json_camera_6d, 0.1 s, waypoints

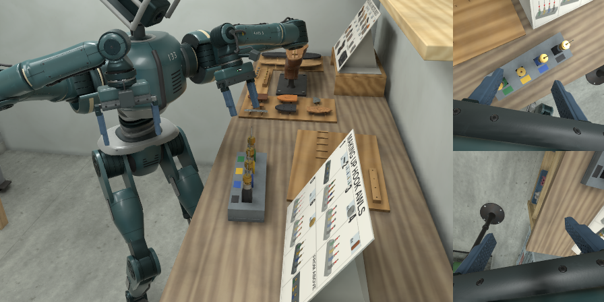R -221 -39 1008, 10 92 38, 94 -21 27, 110. L 52 -124 1232, 29 94 17, -76 33 -57, 77. Base. Camera 1565, -2 -87 -48
{"right": {"position": [-0.221, -0.039, 1.008], "rotation": [-0.330, -0.327, 0.886, 0.939, -0.212, 0.272], "gripper": 0.110}, "left": {"position": [0.052, -0.124, 1.232], "rotation": [0.590, -0.033, -0.807, -0.755, 0.331, -0.566], "gripper": 0.077}, "base": [0.000, 0.000, 0.000]}

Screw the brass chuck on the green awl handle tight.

{"right": {"position": [-0.221, -0.039, 1.008], "rotation": [-0.342, -0.330, 0.880, 0.934, -0.220, 0.281], "gripper": 0.110}, "left": {"position": [0.048, -0.126, 1.215], "rotation": [0.553, -0.118, -0.825, -0.762, 0.328, -0.558], "gripper": 0.080}, "base": [0.000, 0.000, 0.000]}
